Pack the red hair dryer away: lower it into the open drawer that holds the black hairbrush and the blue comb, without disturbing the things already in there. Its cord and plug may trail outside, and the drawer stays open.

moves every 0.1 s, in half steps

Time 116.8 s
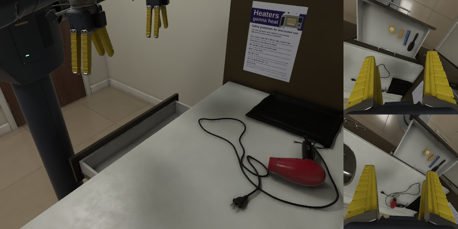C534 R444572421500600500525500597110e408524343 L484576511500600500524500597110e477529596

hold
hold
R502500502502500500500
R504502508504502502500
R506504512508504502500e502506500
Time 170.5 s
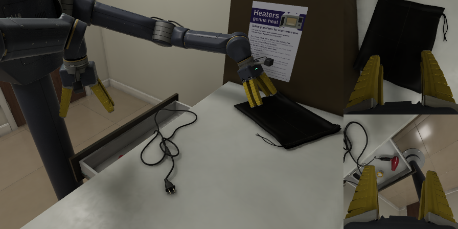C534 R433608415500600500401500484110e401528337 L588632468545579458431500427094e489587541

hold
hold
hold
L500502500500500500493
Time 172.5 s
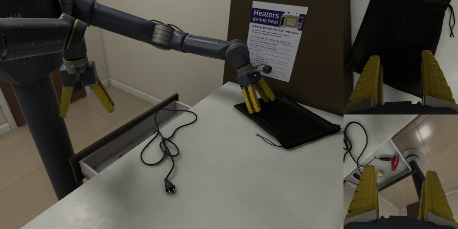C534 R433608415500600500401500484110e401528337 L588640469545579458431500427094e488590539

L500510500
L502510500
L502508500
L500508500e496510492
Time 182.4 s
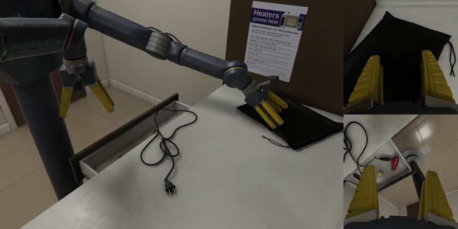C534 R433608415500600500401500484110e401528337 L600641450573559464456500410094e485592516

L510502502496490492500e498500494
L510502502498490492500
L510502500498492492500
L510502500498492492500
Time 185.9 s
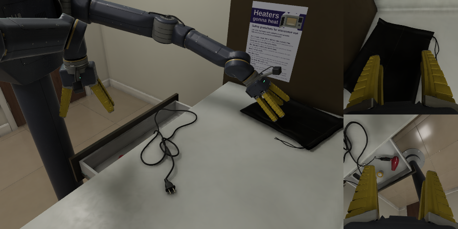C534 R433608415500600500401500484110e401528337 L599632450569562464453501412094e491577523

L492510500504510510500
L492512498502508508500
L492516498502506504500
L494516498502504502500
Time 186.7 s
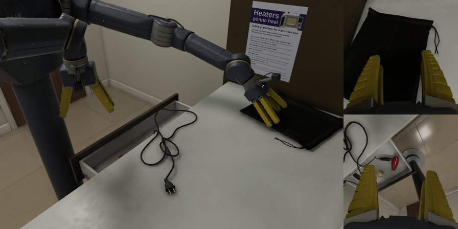C534 R433608415500600500401500484110e401528337 L597639450564567461447500415094e490579520

L500506500
L500506502
L500506500
L500506500
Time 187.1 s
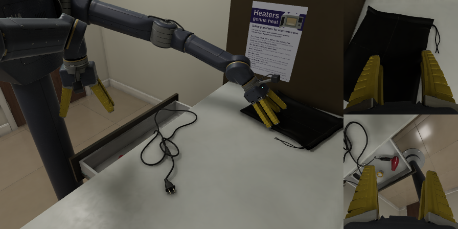C534 R433608415500600500401500484110e401528337 L597640450564567461447500415094e490580520

L500506502
L502506500
L502504500500498500500
L502504500500498498500
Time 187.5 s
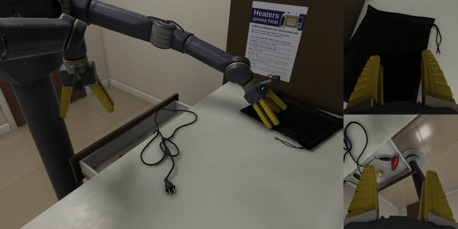C534 R433608415500600500401500484110e401528337 L597641450564566461448500414094e489581519

L504504500498496496500
L504504500498496496500
L506504500498494496500
L508504500496492494500
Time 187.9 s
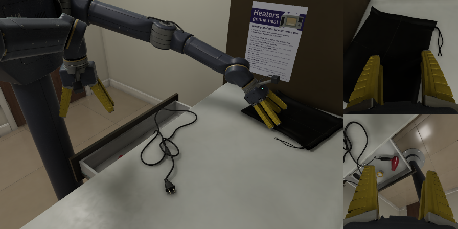C534 R433608415500600500401500484110e401528337 L599641450568564463451500413094e489581519

L508502498496492494500
L508502498498494494500
L508504498498494492500
L508504500496492492500
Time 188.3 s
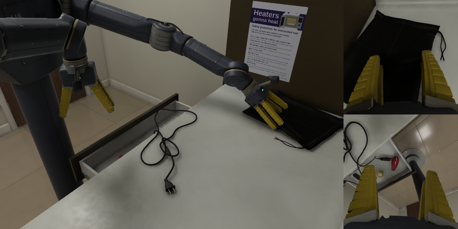C534 R433608415500600500401500484110e401528337 L600641450572559465456500410094e489582517

L508504500496492494500
L508502500498492494500
L508502500498492492500
L508502502496492492500
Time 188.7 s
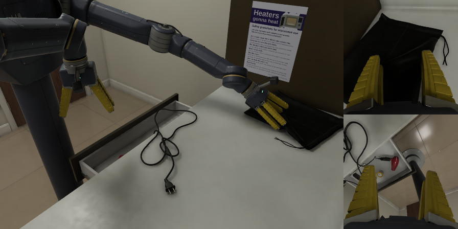C534 R433608415500600500401500484110e401528337 L602641450577555468461500408094e488584516

L508502502496492492500
L510502500498492492500
L508502498498494494500
L506504500498494494500
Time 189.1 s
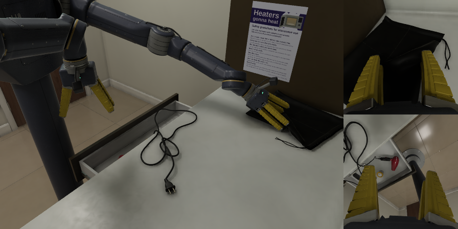C534 R433608415500600500401500484110e401528337 L604640450581550470466500406094e487585513

L506504502498494494500
L506504500498494494500
L506504500
L504504502500496498500
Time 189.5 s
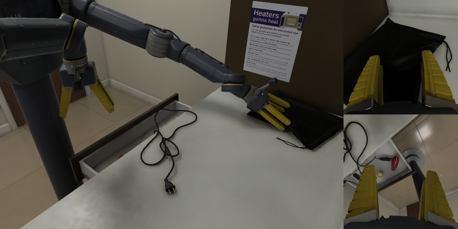C534 R433608415500600500401500484110e401528337 L605640450584547473469500405094e485587510

hold
hold
L500498502
L500492500
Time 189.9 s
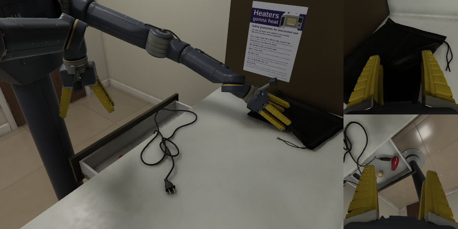C534 R433608415500600500401500484110e401528337 L605640450584547474470500405094e485587510

L502482502
L500476500500502502500
L498474502502502508500
L494474502504504510500
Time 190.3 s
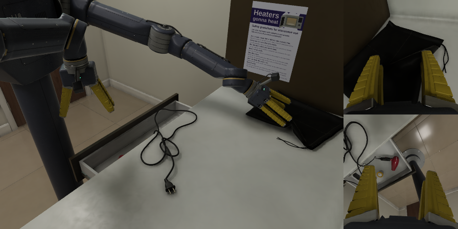C534 R433608415500600500401500484110e401528337 L605635450582550473469500405094e487583513

L490468506506504514500
L488468508506504518500
L486468508506506520500
L482472508507508522500
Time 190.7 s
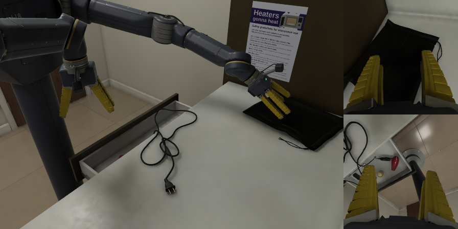C534 R433608415500600500401500484110e401528337 L602629452574561473465501406094e491576519

L480472512509508522500
L478474515508506520500
L478478515504504516500
L480482514504504512500
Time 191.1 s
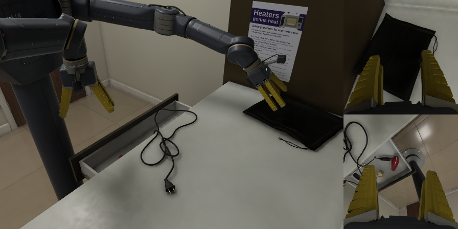C534 R433608415500600500401500484110e401528337 L597623455565571473461500408094e493569524

L482488512502504508500
L484490510502502506500
L486492510
L490494506
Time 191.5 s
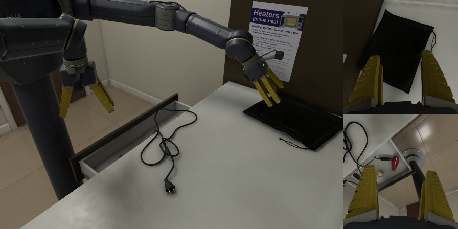C534 R433608415500600500401500484110e401528337 L594621457562574473460501408094e494566530

L494500506
hold
hold
hold
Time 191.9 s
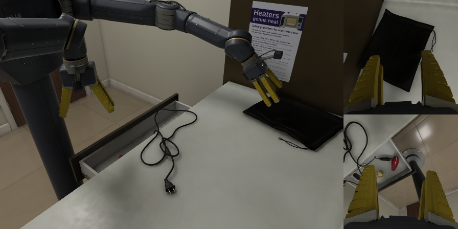C534 R433608415500600500401500484110e401528337 L593621458562574473460501408094e494565531

L496492502
L490484504500500502500
L486478508
L484476510500500502504e505474526
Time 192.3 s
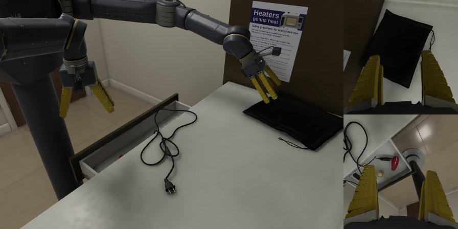C534 R433608415500600500401500484110e401528337 L591618459561574474460500408094e494563535

L480470514502500504500
L476466517502500506500
L470462519502500508500
L467462525504500512500
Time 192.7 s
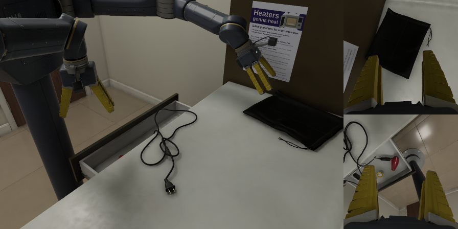C534 R433608415500600500401500484110e401528337 L585610463558577475460500408099e495556542

L461458527506498514500
L457456529506498516500
L455456531508500520500
L453458535509498522500
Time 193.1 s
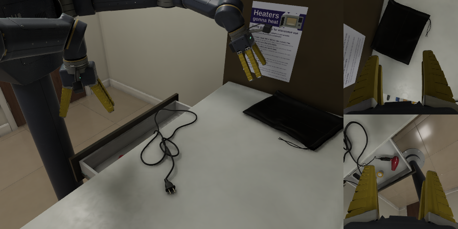C534 R433608415500600500401500484110e401528337 L576601470549585480461500408098e495547549

L449460535509498522505
L449460537509498524503
L447462537511498524500
L445466539511498524504
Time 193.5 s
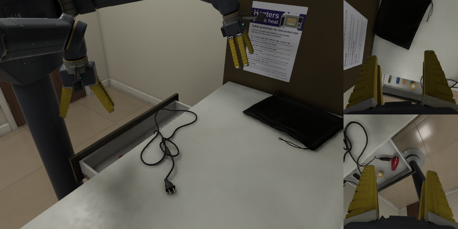C534 R433608415500600500401500484110e401528337 L564593477535593486463500407104e493537555

L441466541509498524500
L439466543509498524503
L437468546509500522500
L437470546508500520503
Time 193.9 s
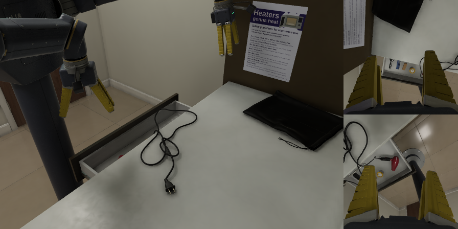C534 R433608415500600500401500484110e401528337 L551585487521597492464500407105e490529562

L435474550508498518500
L433474550506498516500
L433474552504500514500
L431476554504500512500
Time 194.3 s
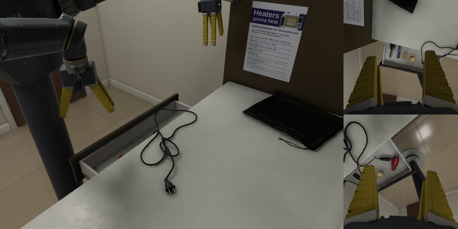C534 R433608415500600500401500484110e401528337 L537580498511599496465500407105e486524573

L429478556
L427482556502500504504
L429484556
L435486552
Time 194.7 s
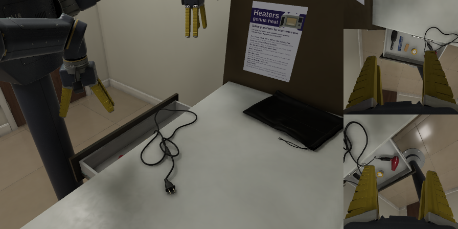C534 R433608415500600500401500484110e401528337 L521576510510599497465500406105e479522588

L441488547
L447488541500500502504
L453492537
L461494533
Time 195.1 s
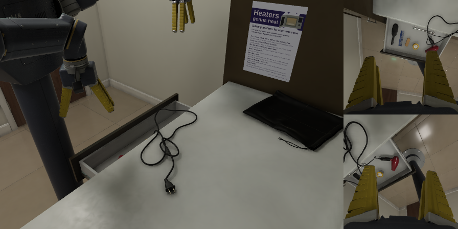C534 R433608415500600500401500484110e401528337 L510574519510599497465500406110e473522599

L469496527
L474496519
L486498510
hold
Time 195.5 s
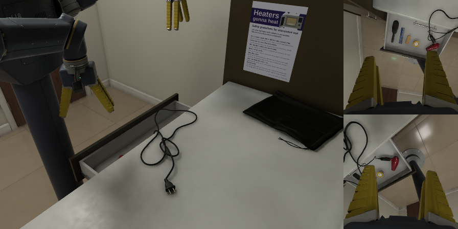C534 R433608415500600500401500484110e401528337 L505573522509600497465500406110e469523604

hold
hold
hold
hold
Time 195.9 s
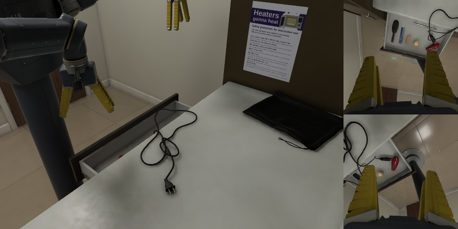C534 R433608415500600500401500484110e401528337 L506573522509600497465500406110e469523604

hold
hold
hold
hold
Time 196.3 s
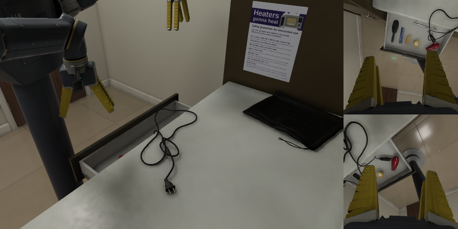C534 R433608415500600500401500484110e401528337 L506573522509600497465500406110e469523604

hold
hold
hold
hold
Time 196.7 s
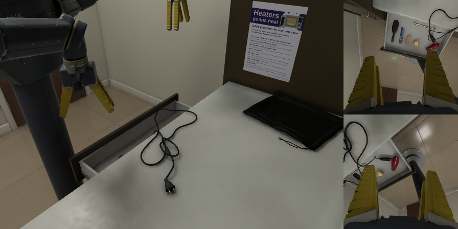C534 R433608415500600500401500484110e401528337 L506573522509600497465500406110e469523604

hold
hold
hold
hold
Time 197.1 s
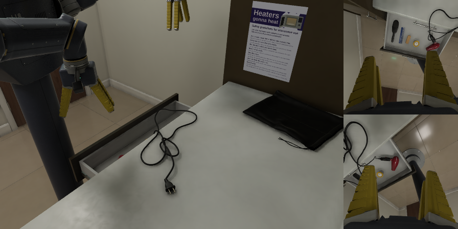C534 R433608415500600500401500484110e401528337 L506573522509600497465500406110e469523604

done
